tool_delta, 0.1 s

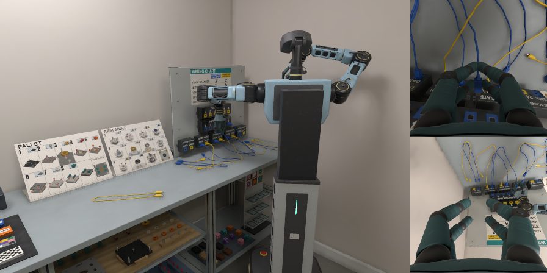R 537 96 1818, -32 81 49, -84 0 -55, 25, tips 19 -20 131, 19 20 131, -19 20 131, -19 -20 131. L 99 463 1903, 1 100 1, -61 1 -79, 0, tips 19 3 131, 19 -6 132, -19 -13 130, -19 12 130. Base. Camera 626, -1 25 97, 100 2 0

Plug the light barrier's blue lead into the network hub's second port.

R500500500500500500501t500500500i500500500m500500500r500501500 L496497473499499518500t500473481i500541467m500537474r500463474 B500500500
